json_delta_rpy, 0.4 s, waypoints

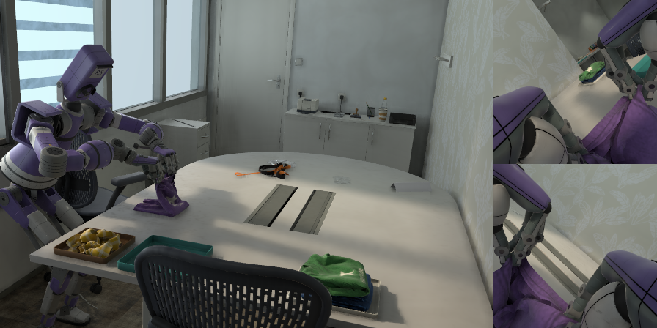R 548 -35 154, 39 18 -91, 82 39 43, 0, tips 15 33 125, 21 48 125, 8 49 127, -13 47 122. L 548 82 153, 39 -17 -90, -82 38 -43, 0, tips 15 -39 125, 21 -49 125, 6 -51 126, -13 -47 122. Base. Camera 1463 -1882 782, -27 93 -26, 96 29 6

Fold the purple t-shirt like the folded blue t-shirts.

{"right": {"position": {"x": -36.8, "y": -1.7, "z": -35.9}, "rotation": {"roll": 4.0, "pitch": -7.9, "yaw": -1.7}, "thumb": {"thumb_x": 3.3, "thumb_y": 33.7, "thumb_z": -15.1}, "index": {"index_x": -2.2, "index_y": -18.4, "index_z": -8.8}, "middle": {"middle_x": -3.5, "middle_y": -12.2, "middle_z": -6.8}, "ring": {"ring_x": 0.0, "ring_y": 0.5, "ring_z": -0.3}}, "left": {"position": {"x": -36.9, "y": -3.3, "z": -35.9}, "rotation": {"roll": -4.1, "pitch": -7.8, "yaw": 1.2}, "thumb": {"thumb_x": 3.2, "thumb_y": -31.3, "thumb_z": -14.8}, "index": {"index_x": -1.7, "index_y": 16.6, "index_z": -7.3}, "middle": {"middle_x": -1.0, "middle_y": 10.5, "middle_z": -5.6}, "ring": {"ring_x": 0.0, "ring_y": 0.1, "ring_z": 0.0}}, "base": {"forward": 0.2, "left": 0.0, "turn_left": 0.0}}
